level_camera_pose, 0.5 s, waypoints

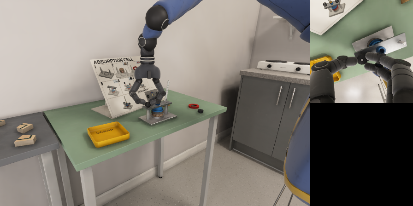R -29 271 773, 0 100 0, 98 0 20, 18, tips 0 -21 158, 15 20 161, -15 19 161. Base. Camera 359, 0 33 94, 100 -1 0
R493568443500600500598500520018t500500500i500500500m500500500 B500500500

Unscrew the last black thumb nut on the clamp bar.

R493568443500600500530500595003t500515493i500484491m500485492
